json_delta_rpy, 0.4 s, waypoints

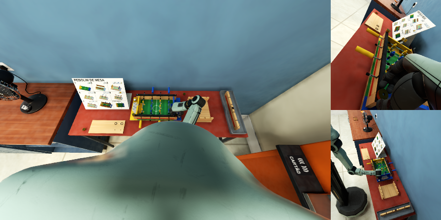R 504 -11 108, 1 0 -100, 12 99 0, 24, tips 19 35 149, 31 78 150, 8 78 150, -13 48 79. Base. Head 10 62. Camera 95 11 944, 46 8 -88, 17 -99 0

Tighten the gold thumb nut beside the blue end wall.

{"arm": {"position": {"x": -1.3, "y": 0.7, "z": -0.1}, "rotation": {"roll": -0.1, "pitch": 0.6, "yaw": -30.1}, "grip": 0.04, "thumb": {"thumb_x": 0.8, "thumb_y": 7.9, "thumb_z": -1.8}, "index": {"index_x": 0.0, "index_y": -4.0, "index_z": 0.0}, "middle": {"middle_x": 0.0, "middle_y": -5.5, "middle_z": -1.0}, "ring": {"ring_x": 0.0, "ring_y": 0.0, "ring_z": -1.0}}, "base": {"forward": 0.1, "left": 0.0, "turn_left": 0.0}, "head": {"pan": 0.1, "tilt": 0.0}}
